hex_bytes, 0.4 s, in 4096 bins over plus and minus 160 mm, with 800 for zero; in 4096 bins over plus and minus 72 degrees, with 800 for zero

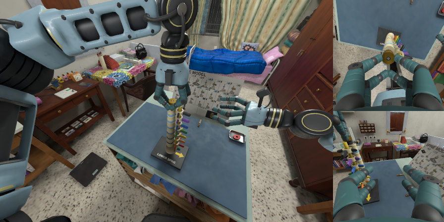R 205 282 319, -75 27 60, 63 0 78, 62, tips 19 -39 131, 19 39 131, -19 39 131, -19 -39 131. L 16 223 272, 0 100 0, 97 0 -25, 19, tips 19 17 130, 19 -18 131, -19 -5 126, -19 4 126. Base. Camera 583, 0 68 73, 100 0 0

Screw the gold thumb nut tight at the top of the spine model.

80080080080080080071C8008008008008008008008008008008008008167948008067FCACDF7D80380D80E8007FA80D8007F380D800800800800800800
